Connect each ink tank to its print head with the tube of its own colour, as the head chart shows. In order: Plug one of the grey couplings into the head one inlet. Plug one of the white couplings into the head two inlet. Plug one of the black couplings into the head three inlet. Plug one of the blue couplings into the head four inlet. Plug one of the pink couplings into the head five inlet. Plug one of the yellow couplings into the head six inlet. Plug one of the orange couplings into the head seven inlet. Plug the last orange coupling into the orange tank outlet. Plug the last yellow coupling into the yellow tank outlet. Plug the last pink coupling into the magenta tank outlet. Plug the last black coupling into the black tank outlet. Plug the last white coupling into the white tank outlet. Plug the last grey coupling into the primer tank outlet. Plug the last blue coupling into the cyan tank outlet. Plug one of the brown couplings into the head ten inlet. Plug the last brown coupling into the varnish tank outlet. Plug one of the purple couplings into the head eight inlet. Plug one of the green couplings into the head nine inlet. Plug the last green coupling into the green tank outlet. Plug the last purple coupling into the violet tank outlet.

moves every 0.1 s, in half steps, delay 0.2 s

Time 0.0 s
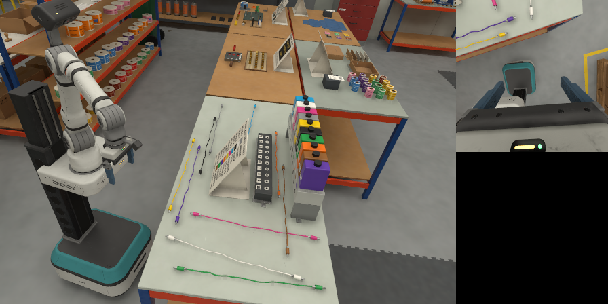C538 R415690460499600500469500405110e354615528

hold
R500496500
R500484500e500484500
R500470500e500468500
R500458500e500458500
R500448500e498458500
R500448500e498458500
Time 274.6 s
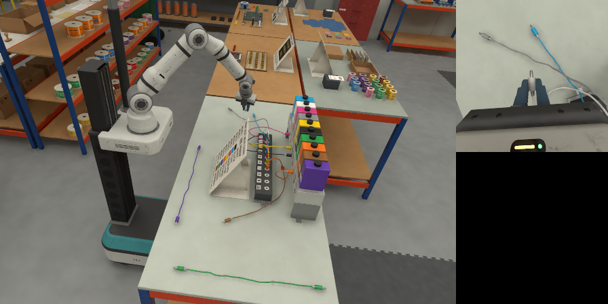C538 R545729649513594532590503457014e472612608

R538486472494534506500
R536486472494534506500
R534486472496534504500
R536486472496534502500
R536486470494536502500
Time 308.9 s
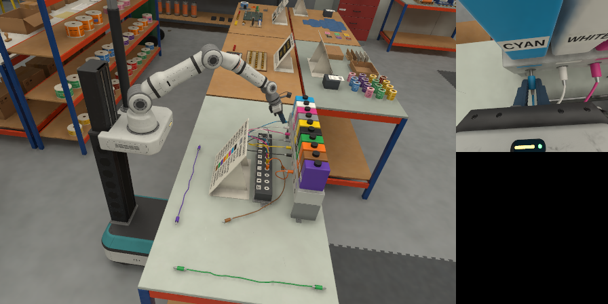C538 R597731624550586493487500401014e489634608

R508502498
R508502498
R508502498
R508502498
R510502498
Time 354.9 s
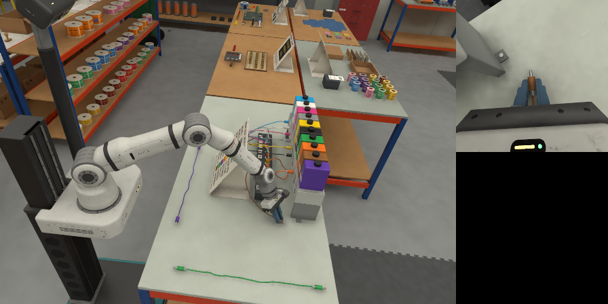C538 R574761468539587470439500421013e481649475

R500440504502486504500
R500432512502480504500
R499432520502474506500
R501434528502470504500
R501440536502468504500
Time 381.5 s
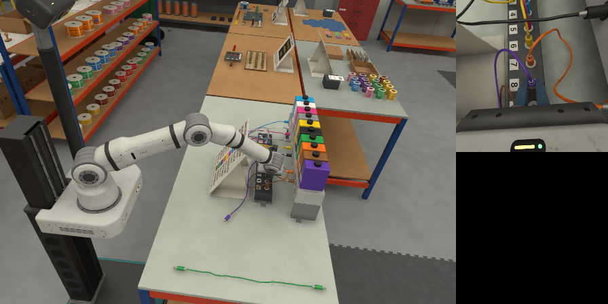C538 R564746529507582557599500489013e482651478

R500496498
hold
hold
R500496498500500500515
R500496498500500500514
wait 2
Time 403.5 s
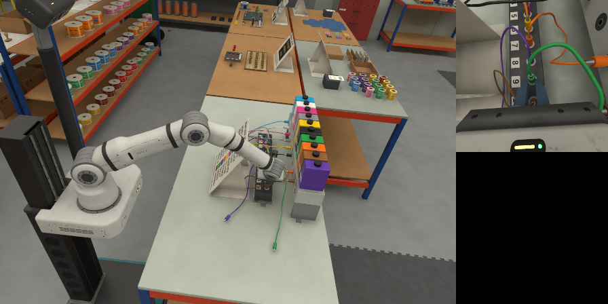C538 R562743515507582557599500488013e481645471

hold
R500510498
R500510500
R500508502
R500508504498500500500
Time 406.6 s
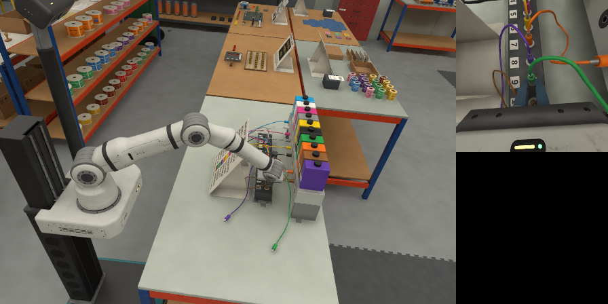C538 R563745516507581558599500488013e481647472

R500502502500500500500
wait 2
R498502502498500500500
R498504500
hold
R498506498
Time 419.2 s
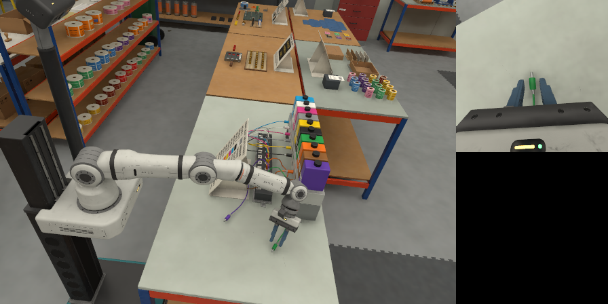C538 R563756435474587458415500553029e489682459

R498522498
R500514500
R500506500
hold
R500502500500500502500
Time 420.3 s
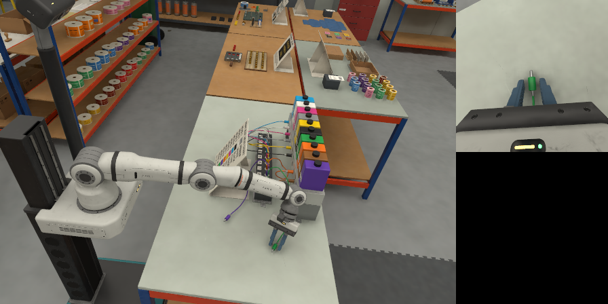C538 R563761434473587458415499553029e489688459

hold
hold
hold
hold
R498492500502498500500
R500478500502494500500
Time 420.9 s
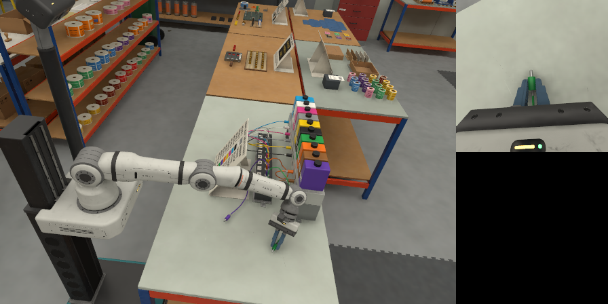C538 R564761434473587458415499553014e489688459

R502458500504488498500
R500446502504484498500
R498442504506478498500
R498450506506472498500
R502458508504468498500
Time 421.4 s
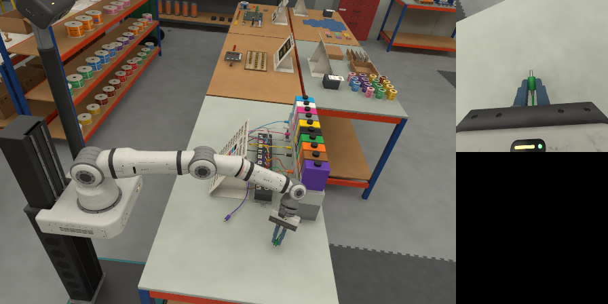C538 R563751435479588458409498541013e488668460

R504466510504466498500
R502470512504464500500
R500468514504464500500
R496468516504464500500
R494468516504464500500
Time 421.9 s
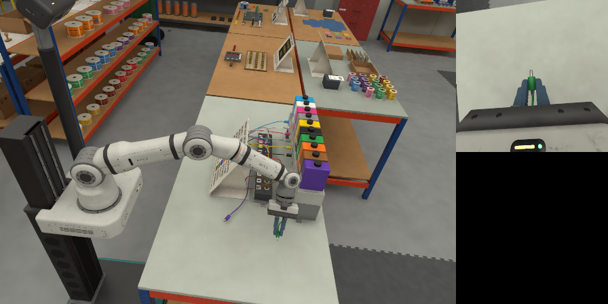C538 R564742438494590457401498510014e483649461

R491470518504464500500
R489470520502464500500
R487472520502464500500
R489474522504466502500
R493476524504466504500
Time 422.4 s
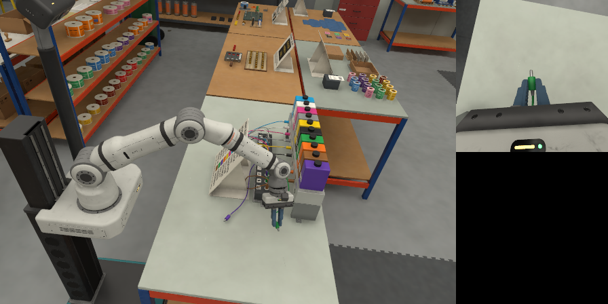C538 R562734442509591460403498476013e476634463

R497480528504466504500
R503482532506466506500
R507482534508466508500
R511482534508464506500
R511480536506464504500
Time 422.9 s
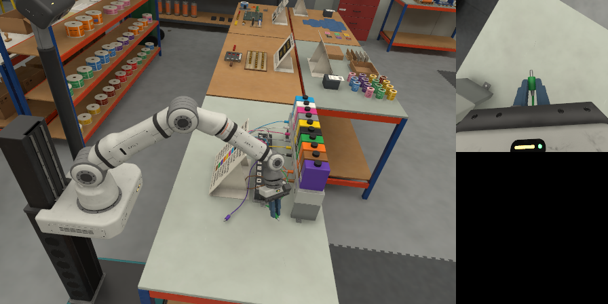C538 R562728450515594469416496446013e471627464

R509480536506464504500
R509480534506464504500
R509480532504464504500
R509480534504466502500
R509480536504466500500
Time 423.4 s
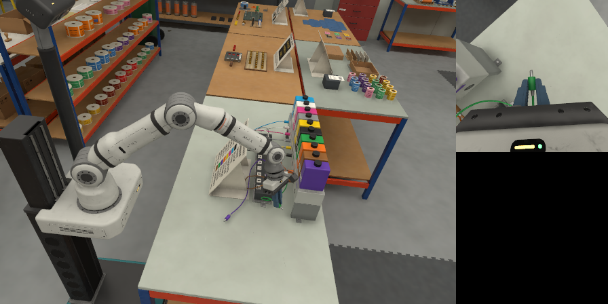C538 R565723460521596480439496421013e469625466

R511478536504466500500
R513480542504468500500
R516484553502472500500
R520488565502478502500
R522492575502484502500
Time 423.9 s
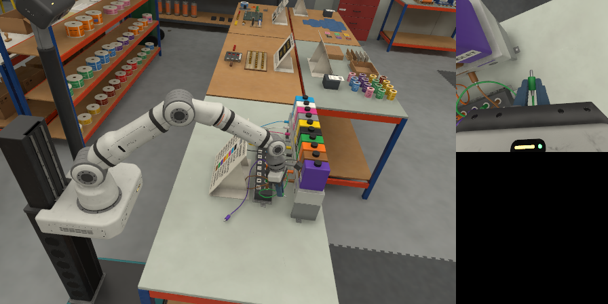C538 R568718469525596489463499407013e468623467

R522496579500486502500
R517498581500486502500
R515498585502488502500
R513498584502488500500
R513500584500490500500
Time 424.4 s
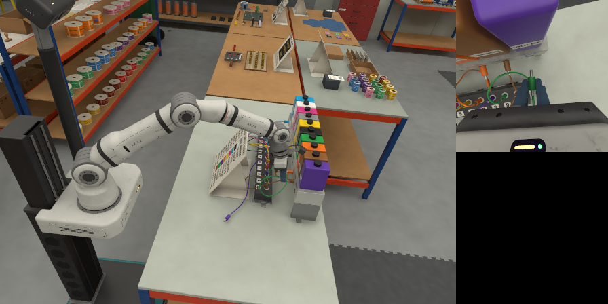C538 R574717493524597493479499402013e473632478

R515502585500492498500
R515506585500494496500
R515508583500496496500
R513510580500498494500
R512516576498498492500
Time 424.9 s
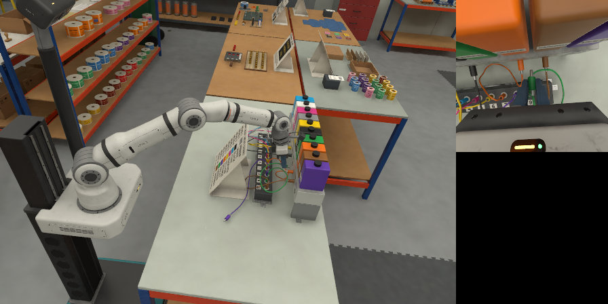C538 R578718515526596495486499401013e476644489

R512526562498500486500
R515536546497502480500
R515544530497500474500
R513544520499498474500
R508532512501498480500
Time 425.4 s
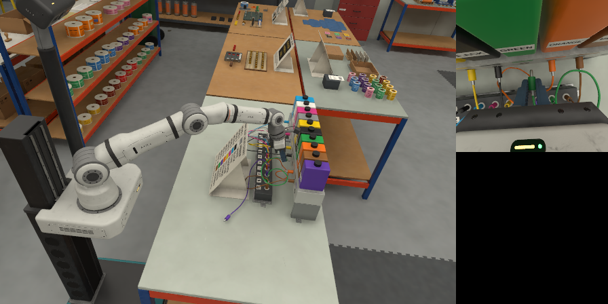C538 R582726530540591492485498401013e476652498

R504520506500498488500
R500508504500498494500
hold
hold
hold
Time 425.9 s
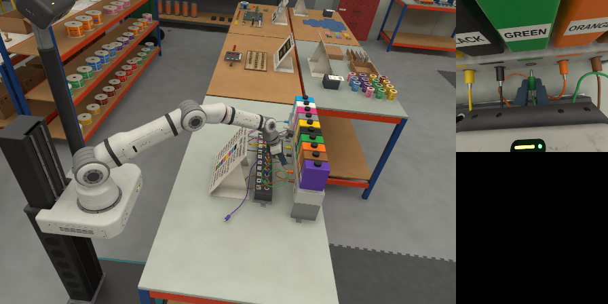C538 R583731532549587493487499401013e474650499

hold
hold
hold
R500498500
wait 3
R502498500
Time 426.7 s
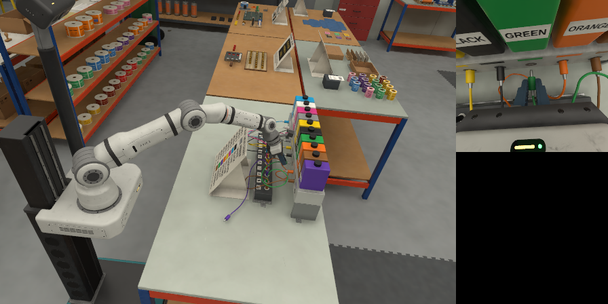C538 R584731532549587493487499401013e474650499

R504498498
R508500498
R508500498
R508500498
R506498498
R506500498
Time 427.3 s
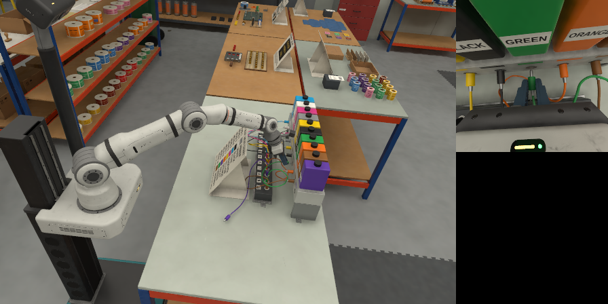C538 R585731532549587493487499401013e475652499

hold
R504500500
R506498500
R506500498
R506500500
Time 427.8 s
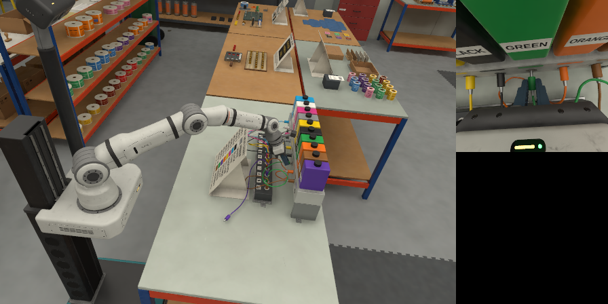C538 R587730532549587493487499401013e476654499

R506500500
R508500500
R510500500
R510500498
R508500498
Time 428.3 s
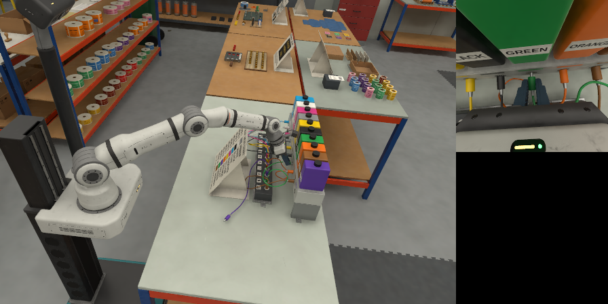C538 R588731532549587493487499401013e477657499

R510500498
R512502498
R514502498
R516502498
R516502498
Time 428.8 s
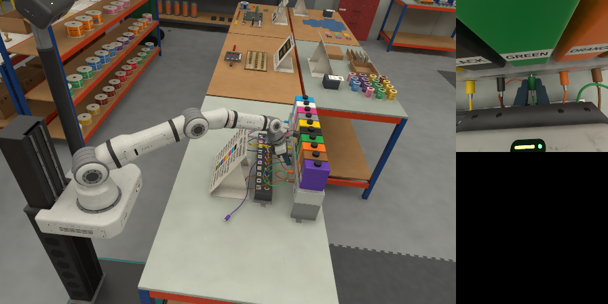C538 R589730532548587493487499401013e477658499

R512502498
hold
hold
R508502498
R504502500
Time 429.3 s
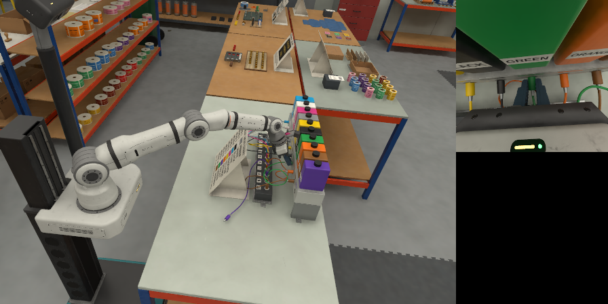C538 R590730531548587493487499401013e478661499

R500502500
R496500500
hold
hold
hold
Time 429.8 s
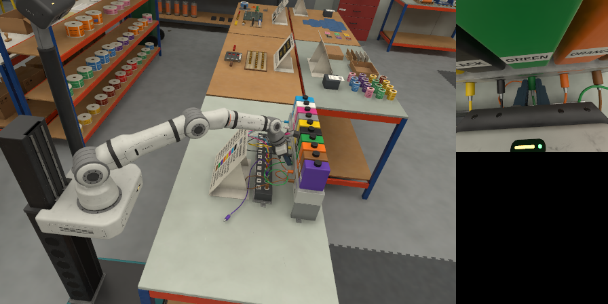C538 R590731531550587493487499401013e477658499

hold
R496500500500500500516
hold
hold
hold
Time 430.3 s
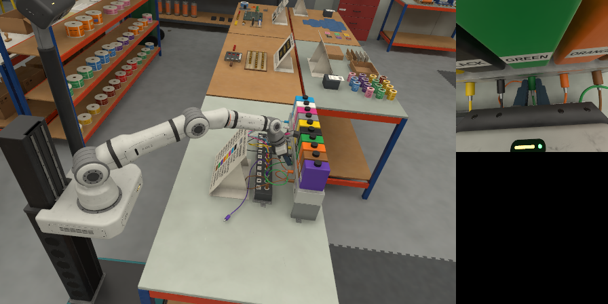C538 R590731531550586493487499401016e477657499

hold
hold
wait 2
R496490500500500502500
R492476500500502506500
R484454494500502512500
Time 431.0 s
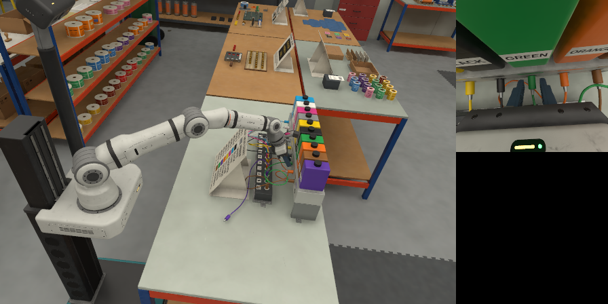C538 R589730531549587493487499401029e477657499

R478440485501502518500
R475434471503500524500
R473442459503500526500
R480460439501500520500
R486474422502500512500
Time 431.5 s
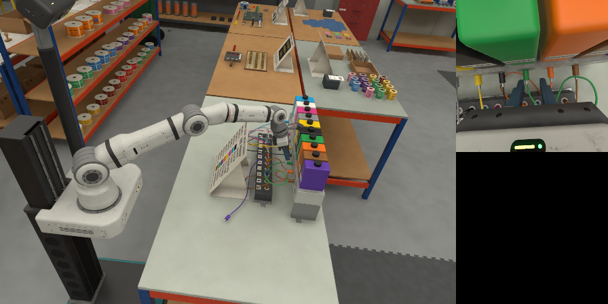C538 R583716526533594494486499401029e477652495

R489486410
R489494404500502504500
R483498401
R479498403500504502500
R471498407500506500500
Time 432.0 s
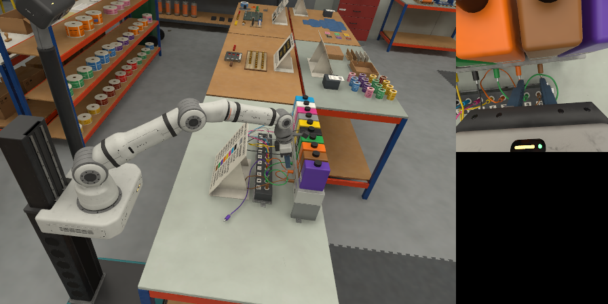C538 R580712505527596495486499401029e476641485

R469502415500508502500
R468508427500514502500
R470514439500522502500
R470518449500530504500
R469520455500534504500
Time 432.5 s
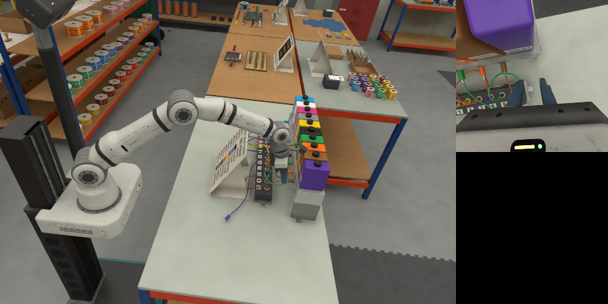C538 R571714481526596492474499403029e469625472

R471520457500536502500
R471520457500538502500
R471520459500538502500
R469520461498536500500
R467518461498536500500
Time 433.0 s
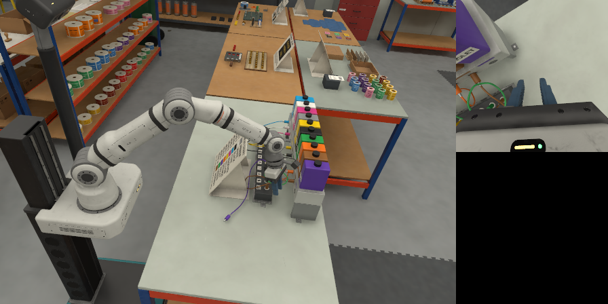C538 R563719469519597485444499417029e468623468

R465518459500536500500
R465518459498536500500
R465518461498536498500
R463518463498536498500
R461516463498536498500
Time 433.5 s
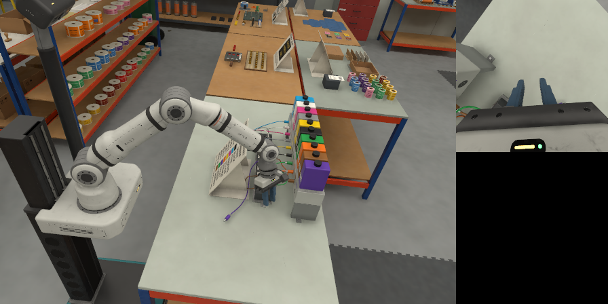C538 R554725458514597478419498441029e466620465

R463516469498536498500
R467518479500536500500
R468518491500538500500
R470518499502538500500
R470518505502536502500
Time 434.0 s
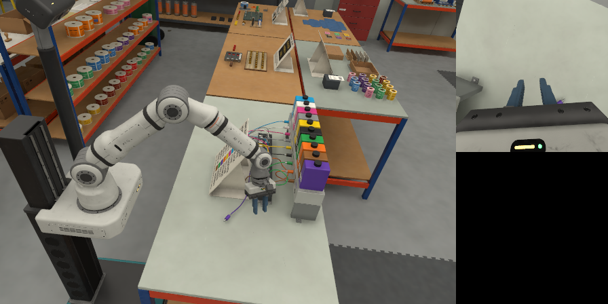C538 R544730451507596474404499472029e464618463

R470520507502536502500
R472520509502536502500
R472518509502536502500
R470516507500536502500
R470516507500536502500
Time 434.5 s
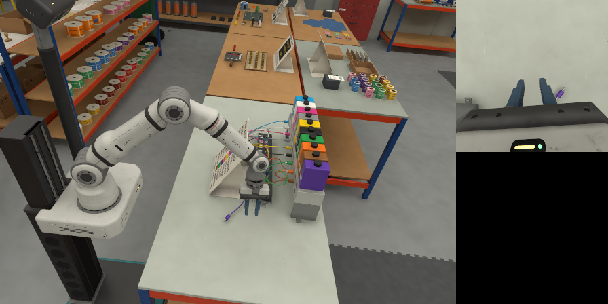C538 R536735453497597475400498506029e466619464

R470516507500536502500
R470514507498536502500
R470514509496536502500
R470514509496536502500
R470514509496536502500
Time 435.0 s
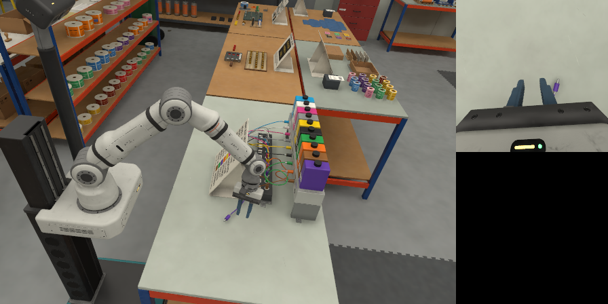C538 R528739456487596476408497540029e466621465

R470514507496536504500
R470514507496536504500
R472514509494534502500
R473518517494530502500
R477524527494526502500
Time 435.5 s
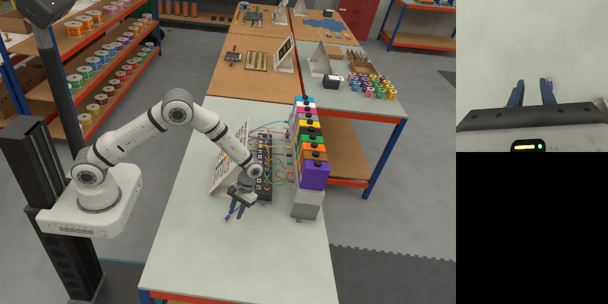C538 R520743458477595478427498568029e467622466

R483534539496518502500
R489538546498508502500
R493532538
R495522526500502500500
R498510512
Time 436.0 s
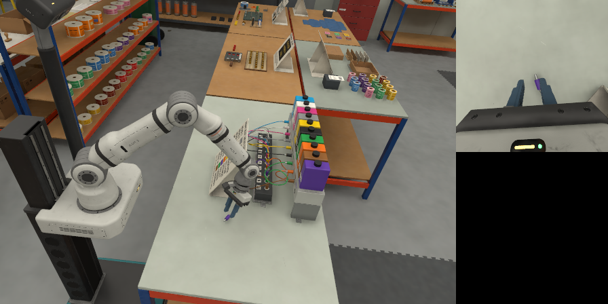C538 R516751468472594478437499578029e471627472

hold
hold
hold
R500504502
R502510502
R502520504500498500500
